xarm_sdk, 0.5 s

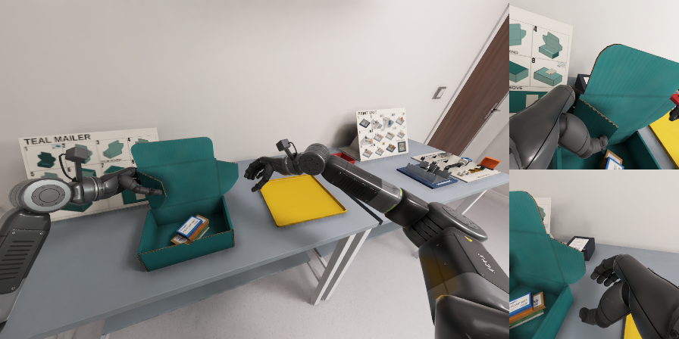R 554 -188 157, 7 65 -75, 100 0 9, 53, tips 15 12 124, 21 81 125, 4 81 125, -12 82 122, -28 84 109. L 597 97 177, -1 -84 -55, -100 2 0, 31, tips 15 -17 124, 21 -64 124, 4 -64 125, -12 -63 122, -28 -64 109. Base. Head -20 29. Camera 116 -32 505, 79 -30 -54, -34 -94 2
right.set_servo_cartesian([553.6, -187.6, 157.1, 173.1, -40.7, 94.3])
right.set_gripper_position(472)
right.move_thumb(15.1, 12.5, 124.5)
right.move_index(20.8, 80.8, 125.2)
right.move_middle(4.2, 80.9, 125.1)
right.move_ring(-12.1, 82.4, 121.5)
right.move_little(-27.7, 83.7, 109.5)
left.set_servo_cartesian([596.9, 97.2, 176.6, -179.9, -56.6, -91.0])
left.set_gripper_position(279)
left.move_thumb(15.1, -17.4, 123.7)
left.move_index(21.0, -63.7, 124.5)
left.move_middle(4.1, -64.0, 124.6)
left.move_ring(-12.5, -62.8, 122.1)
left.move_little(-27.8, -64.2, 109.4)
base.move(0.0, 0.0, 0.0)
head.move(-19.9, 28.7)

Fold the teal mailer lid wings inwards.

right.set_servo_cartesian([598.9, -202.5, 166.6, 180.0, -49.8, 81.5])
right.set_gripper_position(469)
right.move_thumb(15.4, 12.5, 124.7)
right.move_index(20.7, 80.2, 125.2)
right.move_middle(3.5, 80.6, 125.1)
right.move_ring(-12.1, 82.2, 121.5)
right.move_little(-27.6, 83.5, 109.6)
left.set_servo_cartesian([596.7, 97.3, 176.4, -180.0, -56.7, -90.9])
left.set_gripper_position(0)
left.move_thumb(16.3, -44.6, 118.5)
left.move_index(20.2, -38.5, 116.8)
left.move_middle(4.1, -49.3, 121.6)
left.move_ring(-12.4, -57.0, 120.4)
left.move_little(-27.8, -53.9, 109.4)
base.move(0.0, -0.1, 0.0)
